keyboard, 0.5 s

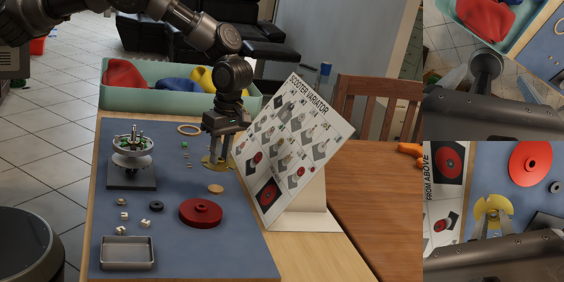R 90 516 1091, 0 100 0, -77 0 -64, 26. L -319 299 1624, 0 100 0, 52 0 -85, 110. Base. Camera 623, 5 40 92, 99 -13 0

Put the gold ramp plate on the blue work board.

R> d4 f51 x4
